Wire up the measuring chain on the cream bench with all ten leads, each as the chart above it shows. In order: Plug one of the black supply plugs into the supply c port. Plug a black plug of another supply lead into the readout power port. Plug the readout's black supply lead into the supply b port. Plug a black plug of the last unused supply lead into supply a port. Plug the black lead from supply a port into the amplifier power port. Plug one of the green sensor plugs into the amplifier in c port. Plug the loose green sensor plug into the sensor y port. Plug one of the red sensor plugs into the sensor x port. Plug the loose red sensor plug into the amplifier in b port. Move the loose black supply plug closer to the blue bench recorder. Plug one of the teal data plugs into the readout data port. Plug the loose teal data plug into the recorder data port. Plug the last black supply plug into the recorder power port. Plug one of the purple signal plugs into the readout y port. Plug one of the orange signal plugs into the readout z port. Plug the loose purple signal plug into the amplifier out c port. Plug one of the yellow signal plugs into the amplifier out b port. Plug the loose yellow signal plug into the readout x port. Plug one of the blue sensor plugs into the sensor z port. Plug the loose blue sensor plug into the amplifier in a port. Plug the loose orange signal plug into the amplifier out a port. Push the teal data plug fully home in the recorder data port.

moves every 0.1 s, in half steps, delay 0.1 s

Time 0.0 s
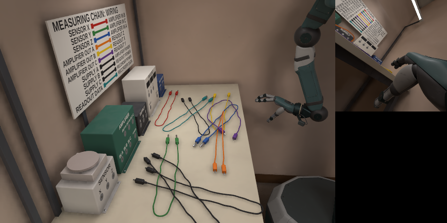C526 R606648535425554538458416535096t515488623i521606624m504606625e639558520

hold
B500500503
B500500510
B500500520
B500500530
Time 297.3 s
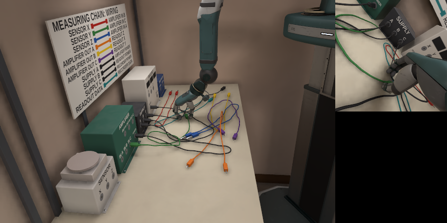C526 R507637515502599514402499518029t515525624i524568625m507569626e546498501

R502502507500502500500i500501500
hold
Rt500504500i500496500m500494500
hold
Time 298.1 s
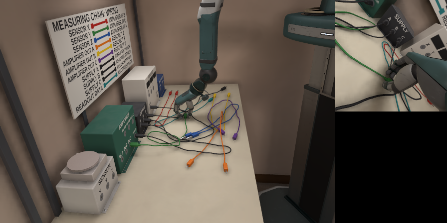C526 R507637516502599514402499519016t515530624i524562626m507561625e546498502

Rt500504500i500495500m500495500
Rt500499500i500494500m500495500
Ri500494500m499500500
Ri500494500
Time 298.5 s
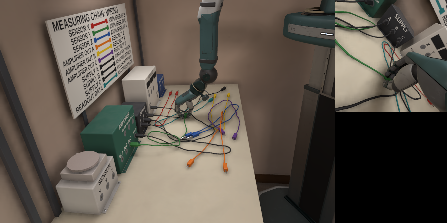C526 R507637516502599514402499519011t515530625i524556626m507558626e546498502

Ri500494499
Ri500493499
Rt500508498i499495498m500496498
Rt502523493i496490496m500489495
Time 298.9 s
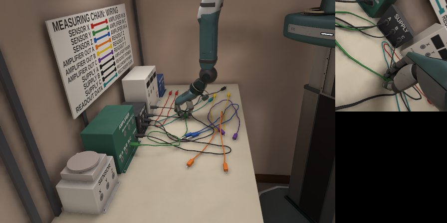C526 R507637516502599514402499519009t515530624i525550625m506558625e546498502

Rt504536484i495485492m499483491
R500502500t505538482i495483491m499482490
Ri496482491
Rt504530485m501485492
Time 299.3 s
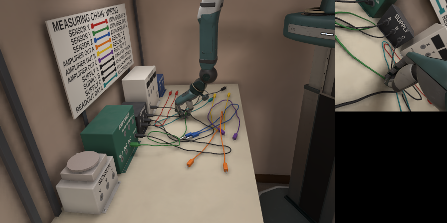C526 R507637515502599514402499519000t517542621i522547624m502552623e546498502

hold
Rt503527486m503487494
Rt502528485m502486493
Ri494485493
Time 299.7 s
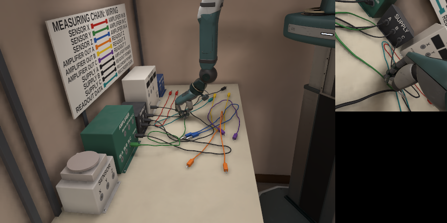C526 R507637515502599514402499519000t517542622i524547624m505552623e546497502

Rt503529485i494484492m500485492
Rm498484492
Rt503530484i494483491
R500500500i494483491
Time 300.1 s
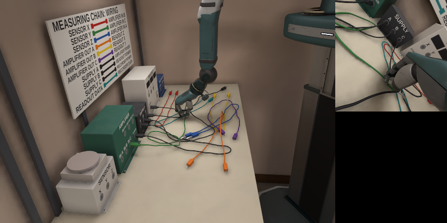C526 R507637515502599514402499519000t517541622i523547625m505552624e546497502

Rm499484491
hold
hold
Rt503531483m498484491
